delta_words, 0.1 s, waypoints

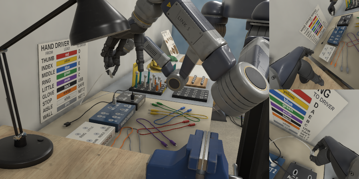R -99 335 1434, -4 100 -9, -94 -1 34, 4, tips 15 34 124, 16 59 125, 7 45 63, -10 42 56, -22 42 51. L -14 162 818, -5 100 -2, 69 2 -72, 96, tips 15 12 123, 21 -106 124, 4 -106 125, -13 -107 122, -28 -104 102. Base. Camera 500, 2 28 96, 100 -6 0

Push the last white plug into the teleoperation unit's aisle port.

R right 44 down 12 near 17 tipnear 20 ccw 2 tipleft 6 close 4t501513496i502487495m500500500r499501499l500500500 L near 1 ccw 1 B500500500
